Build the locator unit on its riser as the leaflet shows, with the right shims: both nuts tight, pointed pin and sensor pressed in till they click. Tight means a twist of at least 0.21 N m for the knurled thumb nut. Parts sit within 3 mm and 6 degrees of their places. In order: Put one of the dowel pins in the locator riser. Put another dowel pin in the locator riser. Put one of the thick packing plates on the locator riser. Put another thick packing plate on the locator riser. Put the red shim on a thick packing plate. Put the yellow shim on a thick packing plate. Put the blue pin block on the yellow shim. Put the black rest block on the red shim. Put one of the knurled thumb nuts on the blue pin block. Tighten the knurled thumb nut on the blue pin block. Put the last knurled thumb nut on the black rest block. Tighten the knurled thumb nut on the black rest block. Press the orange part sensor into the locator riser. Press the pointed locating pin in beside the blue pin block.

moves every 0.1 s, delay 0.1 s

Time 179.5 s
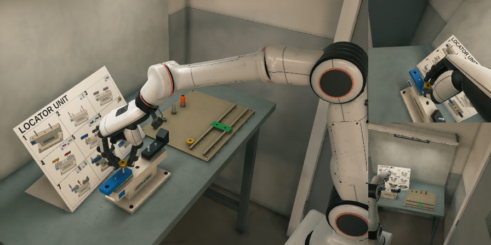C536 R453687458500600499400500502019t522543676i534582678m509584678r486561579l469560572e575593419

hold
R502499500
R501500499
R501501500
R501502500
R502502500t500525493m500486494
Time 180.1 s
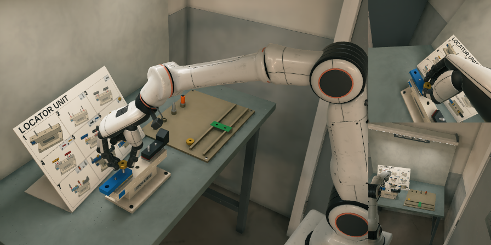C536 R453688458500600499400500502019t522543676i534582678m509584678r486561579l469560572e575593419

R502502500
hold
hold
hold
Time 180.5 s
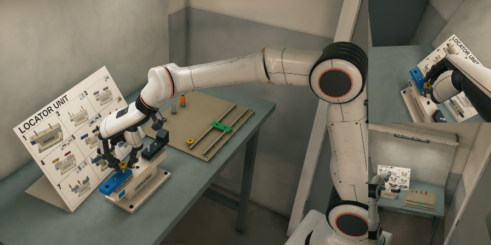C536 R453689458500600500400500502020t521542677i534582678m510584678r486561579l469560572e575593419

hold
R502501499
R502504499
R502505499
R502504500
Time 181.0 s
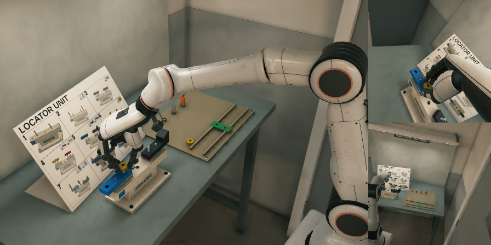C536 R453689458500600500400500502020t521542677i534582678m510584678r486561579l469560572e575594419

hold
hold
hold
hold
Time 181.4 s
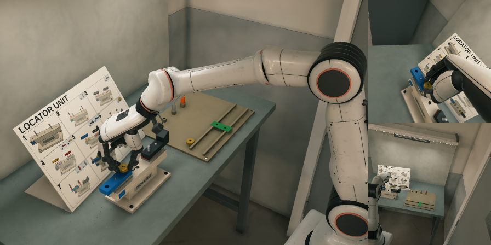C536 R453691458500600500400500502020t521542677i534583678m509585678r486561579l469560572e574594419

Rt501513497i499494498m499493497
Rt500501500i500499500m500499500
Rt500499500i500501500m500501500
Rt500499500i500502500m500501500
Rt500498500i500502500m500502500
R501499499t500497500i500502500m500502500
Rt500493499i499511499m500510499r500500504l501498505
Rt500489500i499516500m500516499r500498505
Rt500486500i499519500m500517500r500497510l501497508
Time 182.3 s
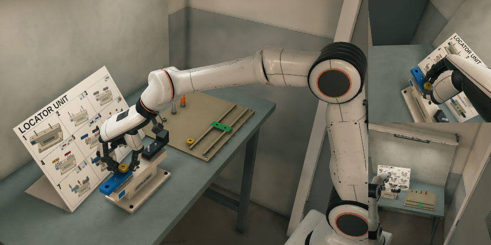C536 R453691458500600499400500502031t521537677i534588678m509590678r486560580l469559573e574594419

Rt500484500i500517500m500516500l500499505
Rt500483500i500516500m500515500r500500505l500500504
Rt500483500i500517500m500516500r500500503l501500502
Rt500489500m500512500r500500503l501500502
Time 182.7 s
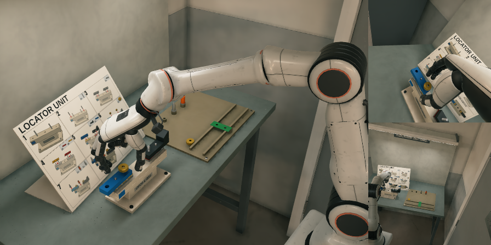C536 R453691458500600499400500502072t521518677i534612678m509612678r486558590l469557581e574594419

Rt500496500l500500502
Rr500499502l500500502
hold
R499499500l501499501
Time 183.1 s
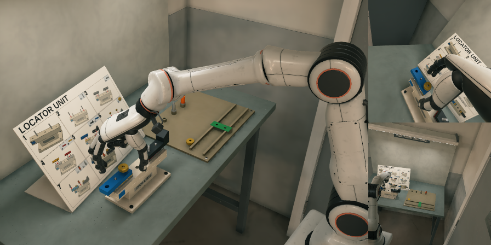C536 R453691458500600499400500502094t521509677i534623678m509624678r486557593l469556584e574594419

R494500501
R490500501
R489500500
R489499500
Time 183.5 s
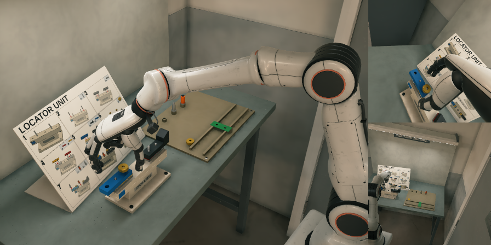C536 R450691458501600499400501502094t521509677i534623678m509624678r486557594l470556584e572595420

R489499501
R489500497
R486499488
R483498486
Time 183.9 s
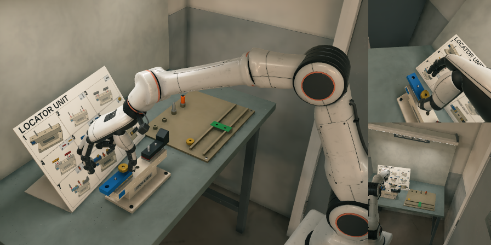C536 R444691457501600499400501502096t520507677i534623678m509624678r486557594l470556584e568596421

R479497492t501504500
R480498503t500507500
R484499513t498509500
R493499521t495507500
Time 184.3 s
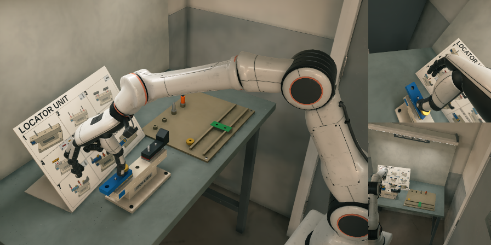C536 R436691454501600499400501503096t526507677i534623678m509624678r486557594l470555584e562599422

R504498525t491506500
R515499520t488500499
R523500511t491494499
R524500498t495488500
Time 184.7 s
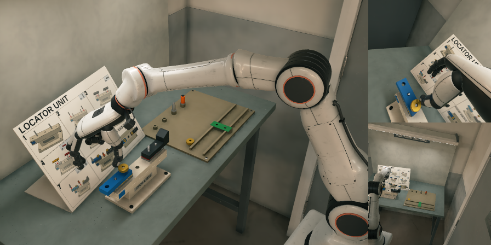C536 R439691463500600499400500503082t517521676i534624678m509624678r486557594l470555584e562599424

R520500487t500486500
R511500480t504488500
R500500477t508493500
R489500481t510499501
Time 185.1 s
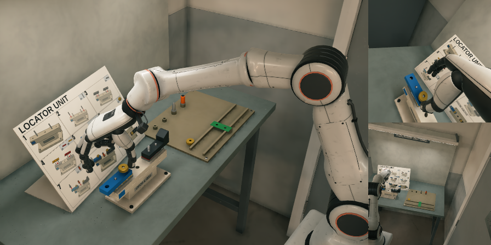C536 R444691458500600500400500502099t513504675i534624678m509624678r486557594l470555584e567597422

R481499490t508503501
R480499503t505505501
R484500514t501508501
R493500521t497508501
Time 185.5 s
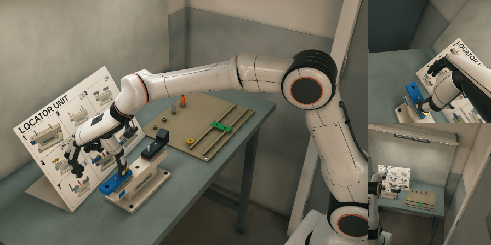C536 R435692455501600499400501503099t530504677i534624678m509624678r486557594l470555584e560600422

R503499525t492507500
R513500522t489505500
R522501515t486496500
R525502501t486488500
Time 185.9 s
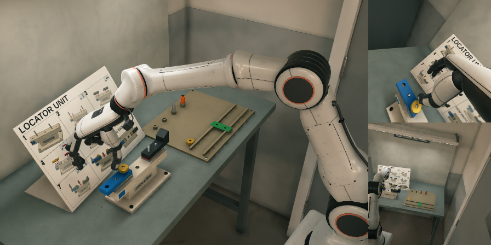C536 R438691463500600499400500504076t525527676i534624678m509624678r486557594l470555584e562600424

R523502489t490480500
R513501479t498481499
R501500476t504488499
R490500481t507495500
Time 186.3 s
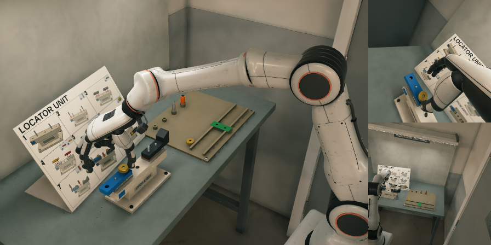C536 R443692457500600499400500502101t513501675i534624678m509624678r486557594l470555584e567597421

R482500490t507501500
R479500500t506506501
R481500511t501509500
R490499520t497511501
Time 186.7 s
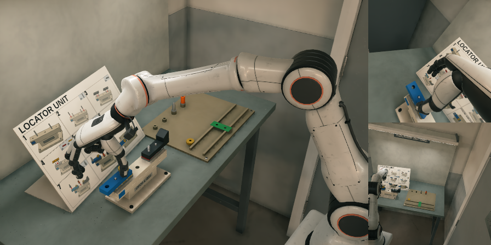C536 R436693454501600499400501503104t526499676i534624678m509624678r486557594l470555584e562599422

R502498526t493510500
R513499523t488507500
R521501514t485498500
R525502501t489490500
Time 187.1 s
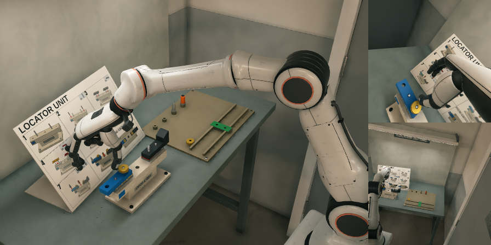C536 R437692463500600499400500503080t521522676i534624678m509624678r486557594l470555584e561600425

R523501490t494485500
R514500482t500486500
R503499477t505490500
R492499479t508496500
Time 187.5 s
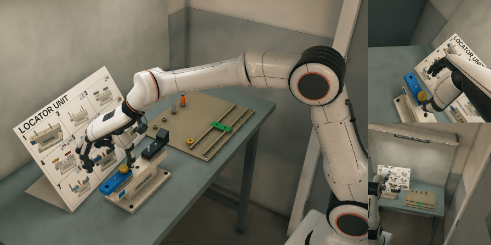C536 R443692459500600500400500502098t511505676i534624678m509624678r486557594l470555584e566597422

R483499486t510502501
R483499494t508507501
R490499499t503509501
Rt500510501
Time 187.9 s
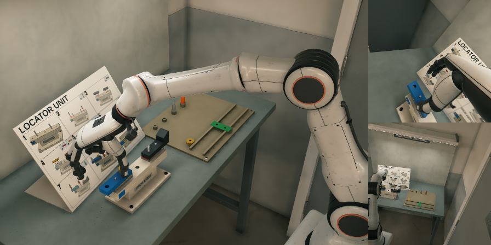C536 R437693453501600499400501503100t524502676i534624678m509624678r486557594l470555584e563599421

Rt499507500
Rt498505500
hold
R500499502t497501500
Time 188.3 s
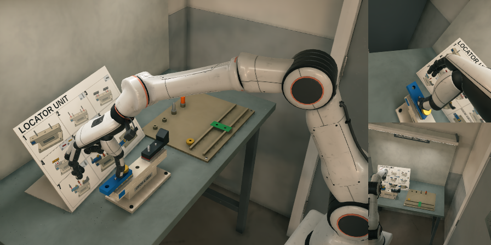C536 R437693453500600499400501503092t524511677i534624678m509624678r486557594l470555584e562599421

R494499508t496501500
R490499516t496500500
R496499523t494499500
R507499525t492498499
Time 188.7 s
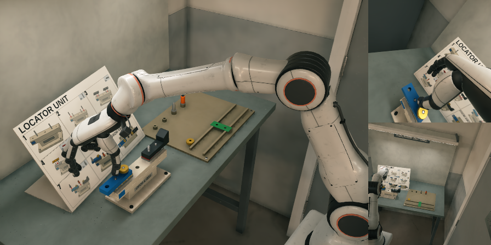C536 R434692459501600499400501503088t525515677i534624678m509624678r486557594l470555584e559601424

R518499516t492495499
R525499506t495491499
R523499493t499491500
R517500483t502493500
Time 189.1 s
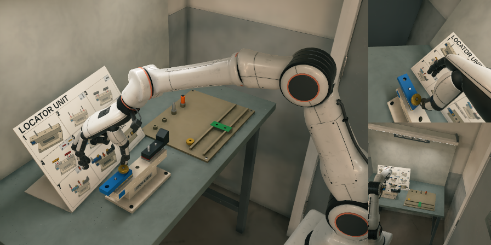C536 R441692463500600499400500503092t516511676i534624678m509624678r486557594l470555584e563599424

R505500478t504496500
R495499478t506499501
R485500485t507503501
R479500495t506507501
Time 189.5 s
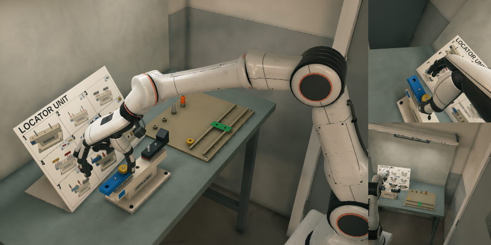C536 R441693455500600500400500502104t520498676i534624678m509624678r486557594l470555584e565598421

R480499507t503512501
R485498516t498514501
R497498523t493512500
R509499524t489508500
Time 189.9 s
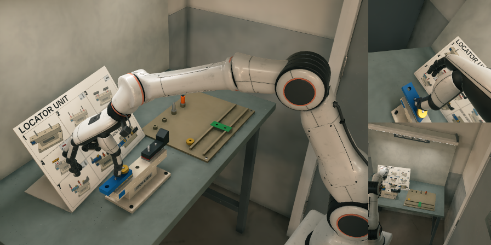C536 R434693457501600499400501504093t533510677i534624678m509624678r486557594l470555584e560601423

R520500517t487500500
R525501505t488492500
R523500491t493486500
R517499482t499485500
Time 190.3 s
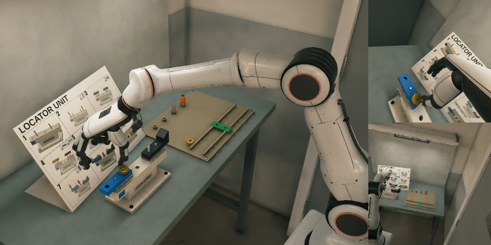C536 R441692463500600500400500503082t515520676i534624678m509624678r486557594l470555584e563599424

R509499485t504488500
R503499493t507494500
Rt506498500
R501499500500500500500t504503500
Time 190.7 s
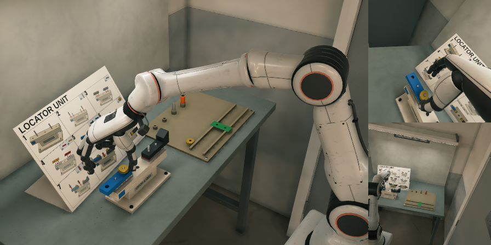C536 R444693458500600500400500502098t518505676i534624678m509624678r486557594l470555584e567597422

hold
R503498500t501502501i500498500m500497500
R507497499i500493500m500492500
R512497499t501501500i500489500m500488500
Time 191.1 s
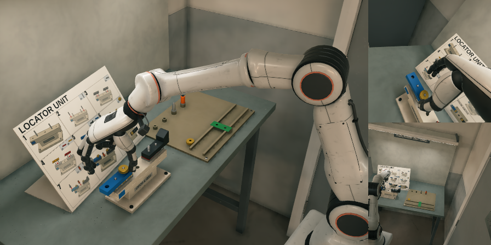C536 R445692458500600500400500502093t521507677i533621678m509621678r486557594l470555584e568596421

R516497499t500499500i500489500m500488500
R516497500t500498500i500488500m500488500
R515497500t500498500i500488500m500488500
R514498500t500501500i500499500m499500500
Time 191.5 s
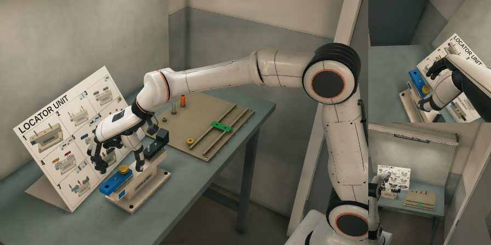C536 R451691458500600500400500503081t521505677i534607678m509607678r486557594l470555584e572595420

R509498499t501513500i500498499m499498499r500501498l500500499
Rt500502500i500496500m500497500r500501500l500500501
Rt500504500i500495500l500500501
Rt500506499i500496500m500496500r500500501
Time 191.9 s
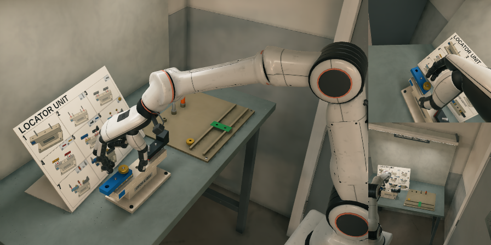C536 R453691458500600500400500502069t521511677i534601678m509601678r486557593l470555585e575594419

Rt500513500i500498500
Rt500513500
Rt500514500i500499500m500499500
Rt500504500i500498500
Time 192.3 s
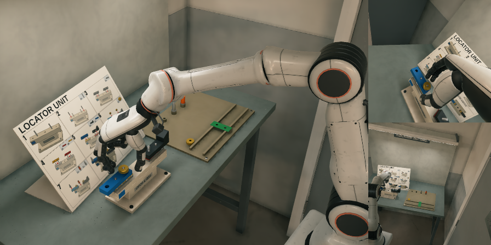C536 R453691458500600500400500502054t521524677i533599678m509599678r486557594l469555585e574594419

Rt501515497i499492498m500492498r500500497l501500497
Rt500503500i500495500m500496500r499500500l501500500
Rt500504500i500496500m500496500r500500501
Rt499500501m500498501
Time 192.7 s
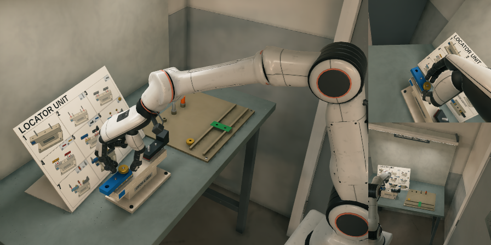C536 R453691458500600500400500502038t522535676i533593678m509594677r486557593l470555584e574594419

Rt500503500i500496500m500496500
Rt500504500m500496500
Rt500504500i500496500m500496500
Rt500504500i500496500m500496500
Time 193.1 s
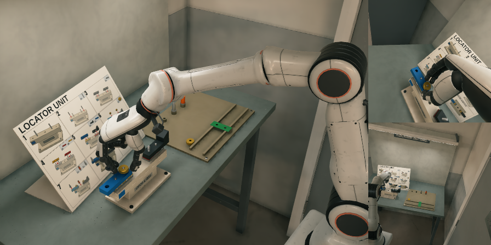C536 R453691458500600500400500502030t522538676i533589678m509589677r486557594l470555585e574594419

Rt500504500i500496500m500496500
Rt500504500i500496500m500496500
Rt499504500i500496500m500501500
R502499500t500505499i500498499m500498499
Rt501518495i499492497m500491496r500500496l500501497
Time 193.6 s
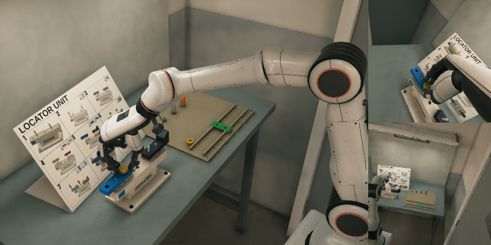C536 R453691458500600500400500502023t522542677i534585678m509587678r486557594l470555585e574594419

Rt502525492i498489496m499487495l501500496
Rr500500496l501501496
Rt502523493i498488496m499487495r500500496l501501496
Rm500487495r500500496
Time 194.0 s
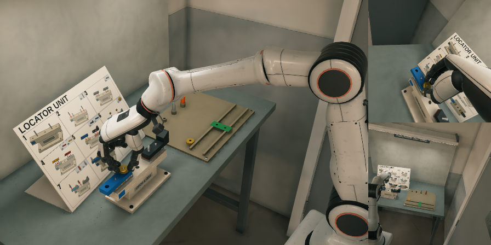C536 R453691458500600500400500502019t522545676i534584677m508586677r486557589l470557580e575594419

R501500501500504500500r500500496l500501497
R501501501500512500500t502523493r500501496l500501497
R502502500500517500500t502527491i497488496m500486494r499501496l500501497
R502503500500518500500t503531489i497487495m499484493r499501496l500501497
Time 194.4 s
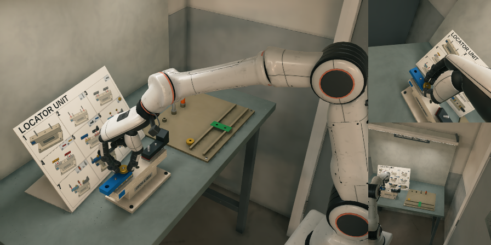C536 R453691458500600499401500514018t521545676i534582677m509586678r486558584l470558576e575593418

R502505499501518500500t505533487i497486494m499482491r499501497l500501497
R502506500501519500500t506531489i497487495
R501508500501519499500t504525492i498490497m500486494r500502498
R502510500500518499500i498492498m499485494r500502499
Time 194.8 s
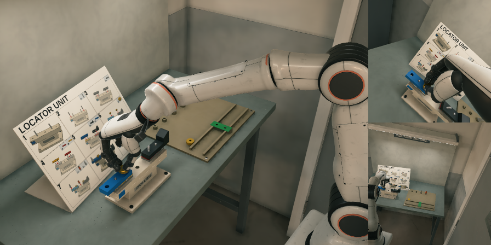C536 R453690457499600499410500543005t519554673i533577675m509585677r486559581l469559573e577592415

R502512500500518499500t505520493
R503513500500519499500
R503513500501519498500t507521492i498493497m500484493
R503513500501519498500t507522491i498492496
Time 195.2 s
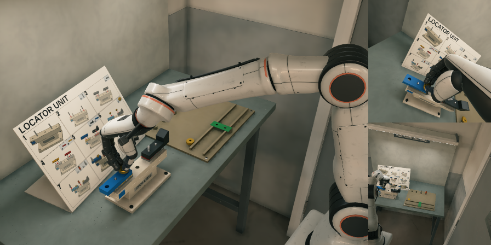C536 R453690457498600499423499563004t517555673i532576675m508585678r486560580l469559573e576592413

R504513500500515498500
Rt508524491i498491496m499482492
hold
hold
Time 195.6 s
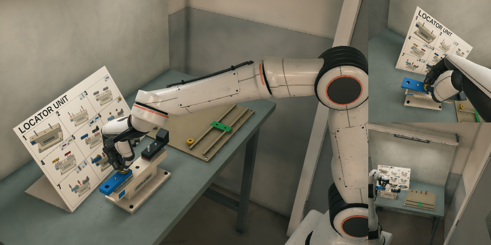C536 R453690457499600500434499575004t516555673i532575675m509585678r486560580l469559573e574593413

Rt508520492i499494497m499485493
Rt507504498i500506500m500496496r500499505l500500503
Rt505486503i502518503m500509500r500497511l502496506
Rt505479504i501521503m500513500l501498506
Rt505475505i501522503m500513501r500500506l500499504
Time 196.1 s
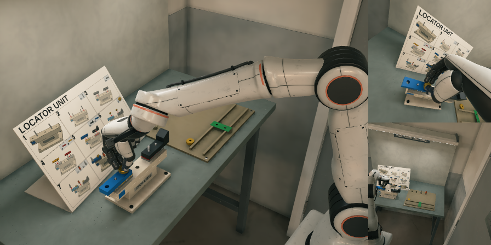C536 R453691457499600500434500575012t518555672i533586677m509590677r486558588l470556578e574593413

Rt505472506i500509501m500506501r500500503l500499502
R503512498500501500500t505470506i500502500r500500503l500500502
Rt506467506m500499500l500500502
R504510497t506466506l501500503
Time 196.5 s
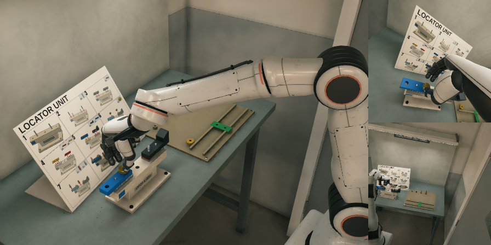C536 R453690458499600500434499575037t521541675i534599678m509599678r486557593l469556582e574593413

R503505499l501500502
R501491502500495500500t498507499l501500502
R502493502500487500500t497516498
R502498501500481500500t497515498
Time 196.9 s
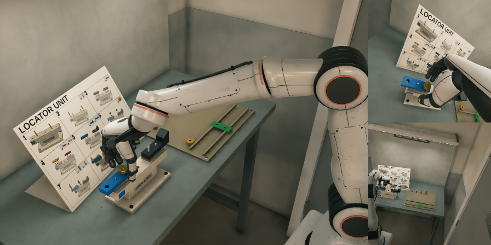C536 R453691458501600500428500569051t523527677i534599678m509599678r486557594l470556584e575593413

R502499501499479501500
R501498501499478501500t499503500
R501499501500479501500
R501499501500479501500
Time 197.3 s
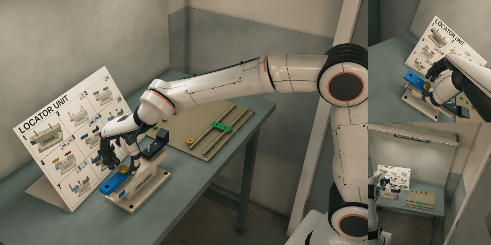C536 R453691458501600500409500542044t521534677i534599678m509599678r486557594l470556584e577593415

R502499501499479501500
R501499501499480501500
R501499500499480500500
R501498500499481500500
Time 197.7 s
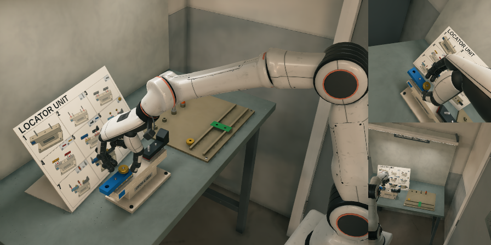C536 R453691458501600501401501517044t521534677i534599678m509599678r486557594l470556584e576593417

R501499500499489501500
hold
hold
R501499500499500500500
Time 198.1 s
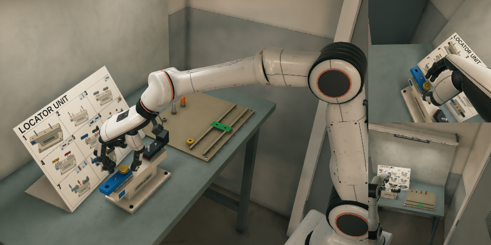C536 R453691458500600500400500503044t521534677i534599678m509599678r486557594l470556584e574594419

Rt500505500i500496500m500495500
hold
Rt500505500i500496500m500495500
Rt500504500i500496500m500495500
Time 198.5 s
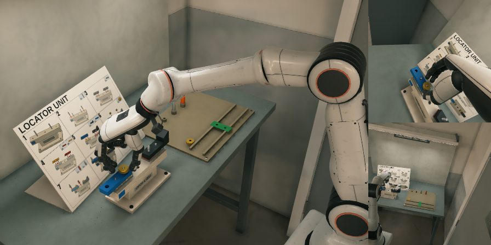C536 R453691458500600500400500503035t521538677i534596678m509594678r486557594l470556584e574594419

Rt500504500i500496500m500495500
Rt500504500i500496500m500495500
Rt500499500i500496500m500495500
Ri500496500m500495500
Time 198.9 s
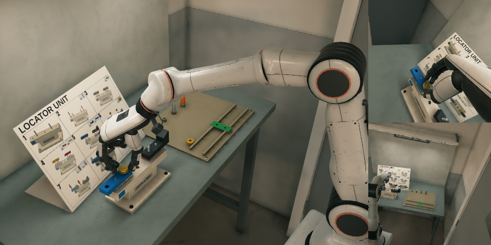C536 R453691458500600500400500503027t522541677i534591678m509588678r486557594l470556584e574594419

Ri500496500m500495500
Ri500496500m500499500
R502499500i500496500m500501500
Ri500495500
